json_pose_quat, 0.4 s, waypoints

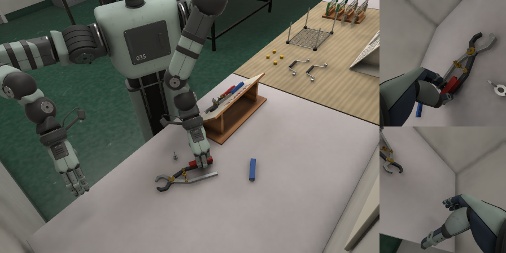R 437 -327 111, 0 -1 -100, 99 11 0, 81, tips 13 -10 103, 18 89 104, 3 89 105, -11 90 102. L 480 11 22, 7 8 -99, -99 13 -6, 11, tips 12 -26 105, 19 -50 105, 5 -50 105, -9 -36 47. Base. Camera 966 -157 675, -69 21 -69, 39 92 -11
{"right": {"position": [0.437, -0.327, 0.111], "rotation": [0.003, 0.668, 0.744, -0.005], "gripper": 0.081, "thumb": [0.013, -0.010, 0.103], "index": [0.018, 0.089, 0.104], "middle": [0.003, 0.089, 0.105], "ring": [-0.011, 0.090, 0.102]}, "left": {"position": [0.480, 0.011, 0.022], "rotation": [0.052, -0.659, 0.750, 0.005], "gripper": 0.011, "thumb": [0.012, -0.026, 0.105], "index": [0.019, -0.050, 0.105], "middle": [0.005, -0.050, 0.105], "ring": [-0.009, -0.036, 0.047]}, "base": [0.000, 0.000, 0.000]}

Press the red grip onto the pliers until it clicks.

{"left": {"position": [0.481, 0.010, 0.021], "rotation": [0.045, -0.660, 0.750, 0.007], "gripper": 0.000, "thumb": [0.015, -0.048, 0.097], "index": [0.018, -0.041, 0.101], "middle": [0.005, -0.040, 0.100], "ring": [-0.009, -0.037, 0.047]}}
